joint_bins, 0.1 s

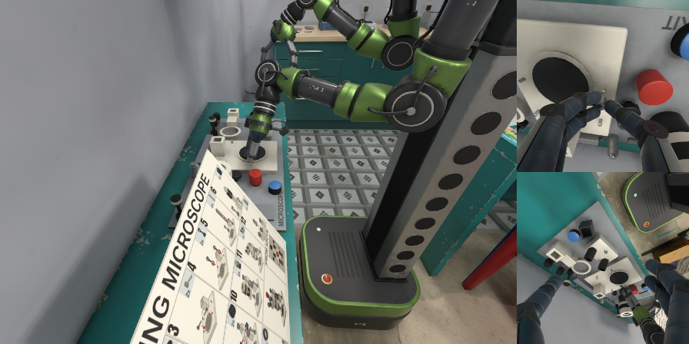R joints 20 -20 141 9 -78 -162, 390 -264 1024, 17 30 -94, -87 49 0, 109, tips 0 -64 145, 12 63 147, -12 63 147. L joints -32 -1 95 -37 -100 -57, 464 69 850, 27 -10 -96, 1 100 -10, 3, tips 0 10 145, 12 -11 147, -12 -10 147. Torso joints 714. Base. Camera 394 696 1279, 6 -78 -62, -100 -6 -2

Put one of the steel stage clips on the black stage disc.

128 128 128 128 128 128 222 128 128 128 128 128 128 128 128 128 130 130 126 131 126 126 0 128 128 128 128 128 128 128 128 128 128 128 128 128
